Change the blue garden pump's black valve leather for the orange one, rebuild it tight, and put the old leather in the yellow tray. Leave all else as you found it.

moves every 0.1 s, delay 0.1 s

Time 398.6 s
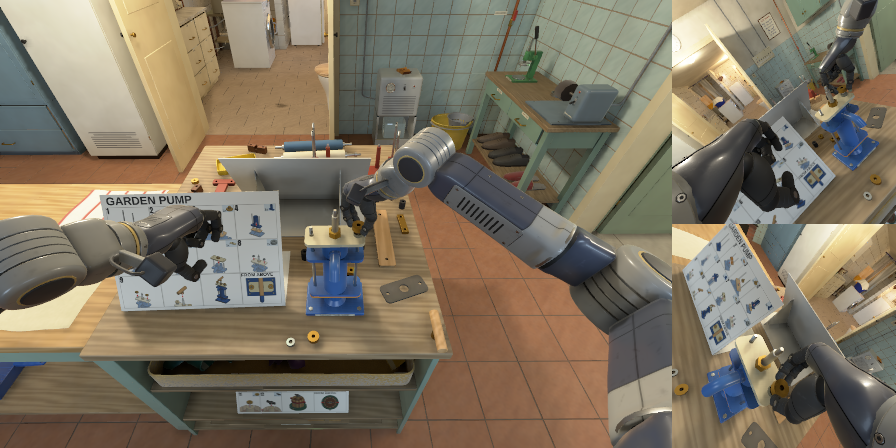C543 R516612369500600500440501580020t516527624i523562625m506562625r490543556l478542551e594582305 L453599336518595525475529408020t517477606i517428608m506457574r490460566l479461560e378552245 E500543

R500505499499514500500
R501505499499530500500
R501505499499537500500
R501505499499539500500e487493509
R501504499499539499500e481491512
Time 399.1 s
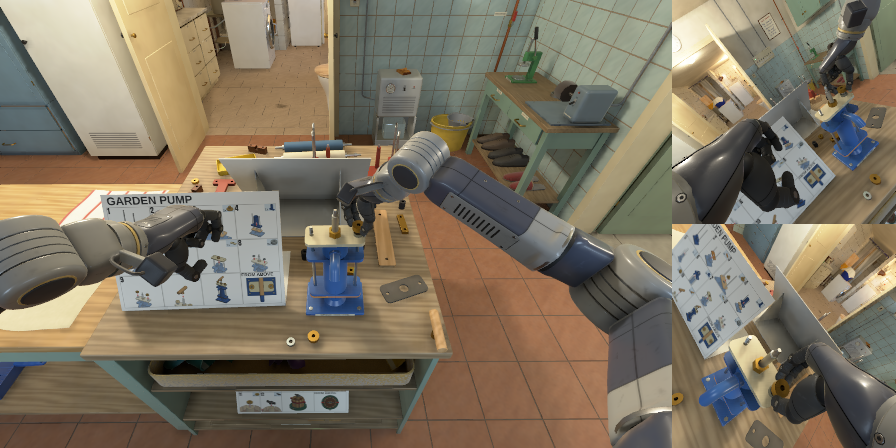C542 R516613369499600500457500590020t514527624i523562625m506562625r490543556l478542551e593581306 L453599336518595526475530408020t517477606i517428608m506457574r490460566l479461560e378552246 E500543

R501504499500539499500e476494513
R501504499500539500500e472496513
R502504499499539500500e467496513
R502504499499539500500e464497512
R502503499500536499500e465497510
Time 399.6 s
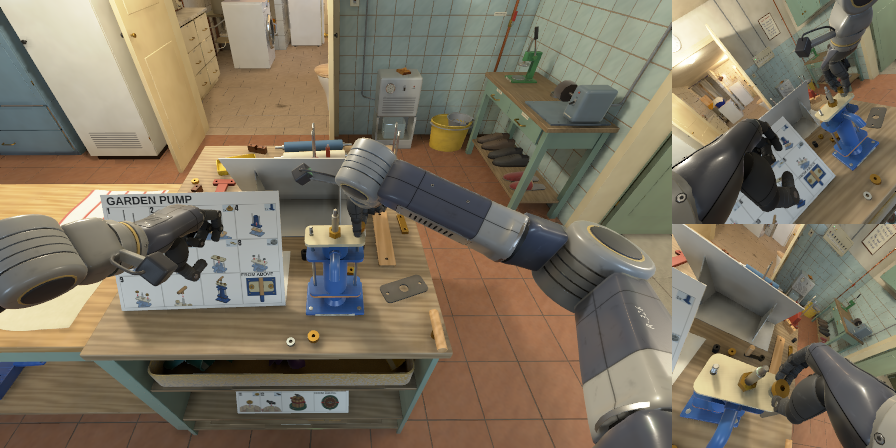C542 R516613369499600500526500597020t514527624i523562625m506562625r490543556l478542551e581577312 L453599336518595526475530408020t517477606i517428608m506457574r490460566l479461560e379552246 E500543

R501500498500523499500
R500498498
R501497498
hold
hold
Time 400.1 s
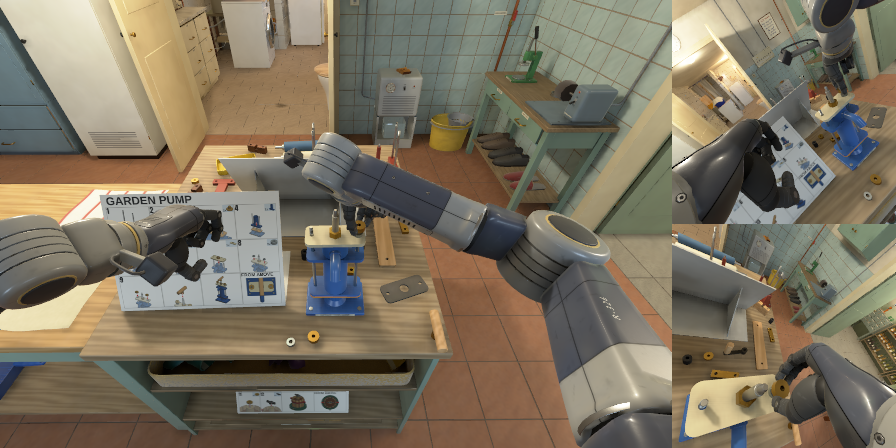C543 R516612369500600500557500582020t513527624i523562625m506562625r490543556l478542551e571576314 L453599336518595525475529408020t517477606i517428608m506457574r490460566l479461560e379552245 E500543

Rt504522493m500491497
Rt503517495i499492497m500493497
Rt501506499i500497499m500497499
Rt500499500i500501500m500501500
Rt500498500i499502500m500502500
Rt500497500i499503500m500503500
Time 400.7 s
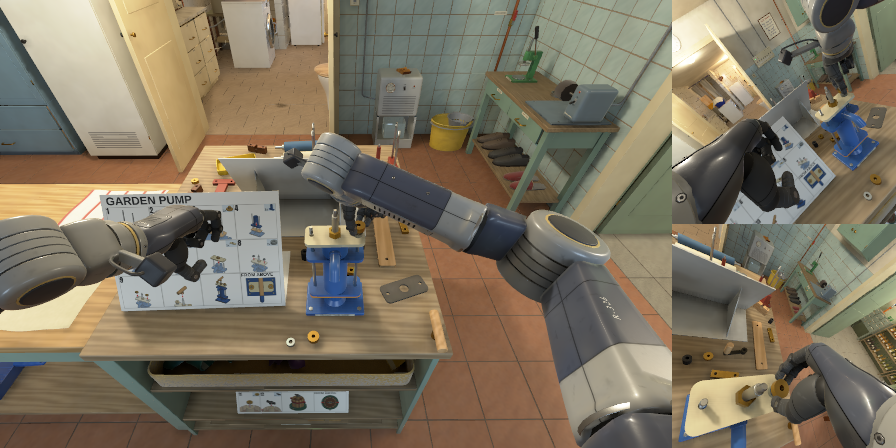C543 R516612369500600500557500582023t514526625i524563625m506564626r490543556l478542551e571576314 L453599336518595525475529408020t517477606i517428608m506457574r490460566l479461560e378552245 E500543

Rt500496500i500504500m500504500
R501500499t500489500i500514500m500512500r500498504l501498503
Rt501482500i500520500m500519500l501497504
Rt501483500i500520500m500520500r500498507l500499504
Rr500500504l500499502
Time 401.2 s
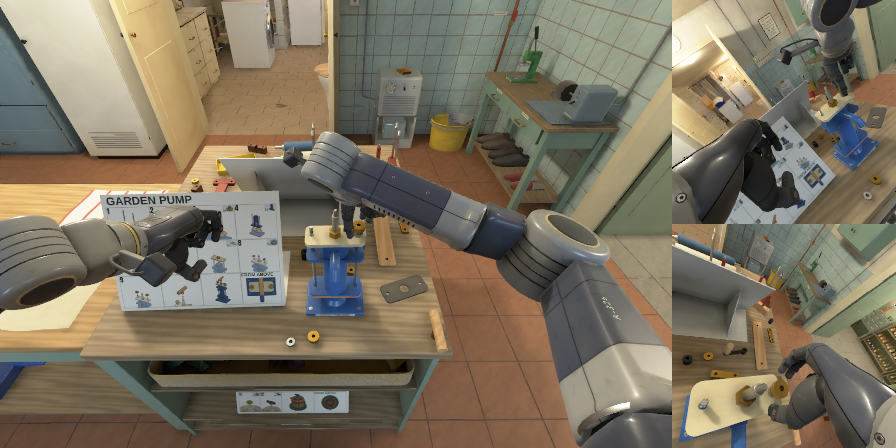C543 R516612369500600500557500582054t514512625i523581626m506580626r490541559l479540554e571576315 L453599336518595525475529408020t517477606i517428608m506457574r490460566l479461560e379552245 E500543

Rr500500502l500500502
Rr500500502
R501500498500499500500r500500502l500500502
R501500498500492500500
R502501497500486500500r500500502l500500502
